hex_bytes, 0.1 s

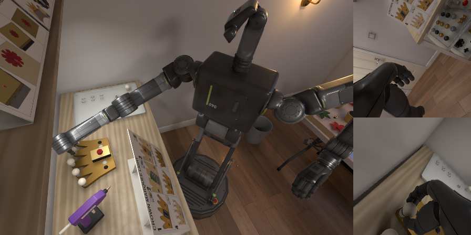R -501 838 482, 0 100 0, -47 -1 88, 28, tips 14 24 124, 24 67 126, 6 68 125, -10 42 56, -22 42 51. L 566 734 258, 4 89 -45, 94 11 32, 60, tips 15 -9 124, 21 -84 125, 4 -84 125, -12 -85 122, -27 -84 111. Base. Camera 896, 4 75 66, 100 -5 0

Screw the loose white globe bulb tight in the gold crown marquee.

7FF7FB7FE7FA803794AE98007EB8008008008008008008008008008008008008008008008008008008005FE800800800800800800800800800800800800800800800800800800
